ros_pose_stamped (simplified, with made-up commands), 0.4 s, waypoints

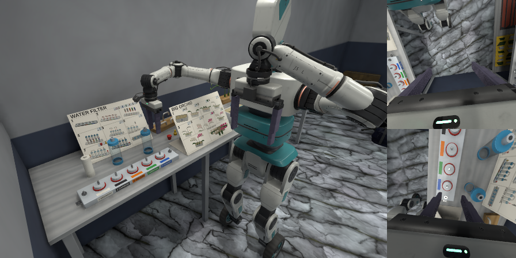R 455 -381 1000, 0 0 -100, 1 -100 0, 62. L 406 170 1186, 0 0 -100, 0 100 0, 128. Base. Camera 920 483 1516, -57 -67 -48, -75 66 -2
right_pose: {position: {x: 0.4548, y: -0.3811, z: 0.9996}, orientation: {x: -1.000, y: -0.005, z: -0.001, w: 0.000}}
right_gripper: {position: 0.0617}
left_pose: {position: {x: 0.4060, y: 0.1698, z: 1.1855}, orientation: {x: 0.000, y: -1.000, z: 0.000, w: 0.000}}
left_gripper: {position: 0.1280}
base: {forward: 0.0000, left: 0.0000, turn_left: 0.000}

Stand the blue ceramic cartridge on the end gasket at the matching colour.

right_pose: {position: {x: 0.4440, y: -0.4788, z: 1.0211}, orientation: {x: -1.000, y: -0.005, z: 0.001, w: -0.002}}
left_pose: {position: {x: 0.4060, y: 0.1698, z: 1.1856}, orientation: {x: 0.000, y: -1.000, z: 0.000, w: 0.000}}
